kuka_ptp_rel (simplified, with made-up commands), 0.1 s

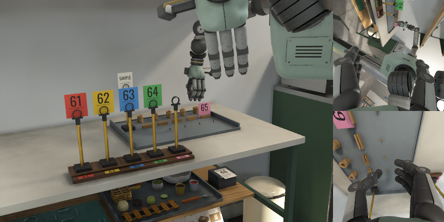R joints 104 74 -124 86 -62 11 -31, 490 -527 157, 10 13 -99, -68 73 2, 28, tips 0 -24 145, 23 22 147, 0 22 146, -23 23 146. L joints 55 142 -61 129 -40 85 -132, 206 365 495, 11 -87 -47, 24 -44 87, 126, tips 0 76 145, 23 -74 147, 0 -74 147, -23 -74 147. Torso joints 896. Base. Camera 101 1000 527, 31 -91 -27, -95 -31 -3

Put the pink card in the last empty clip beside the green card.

R: PTP_REL {A1 -0.67, A2 0.53, A3 -0.18, A4 -2.70, A5 0.26, A6 1.18, A7 -2.89}
R: GRIP(28.5)
